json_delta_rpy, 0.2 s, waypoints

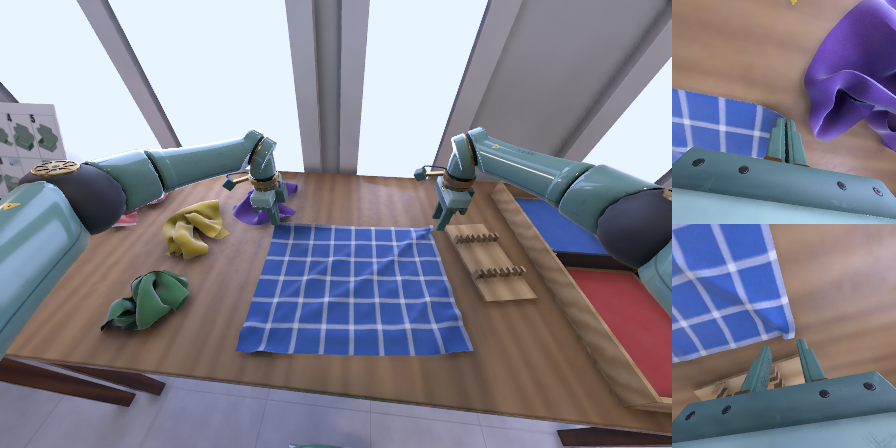R 663 -238 56, 0 0 -100, 100 0 0, 36. L 636 217 47, 0 0 -100, 100 1 0, 2. Base. Head 5 45. Camera 191 7 494, 70 6 -71, 9 -100 0

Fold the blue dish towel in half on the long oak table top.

{"right": {"position": {"x": 0.8, "y": 0.0, "z": 0.5}, "rotation": {"roll": -0.1, "pitch": 0.0, "yaw": 0.0}}, "left": {"position": {"x": 0.6, "y": 0.0, "z": 0.3}, "grip": 0.00}, "base": {"forward": 0.2, "left": 0.0, "turn_left": 0.0}, "head": {"pan": 0.1, "tilt": 0.1}}
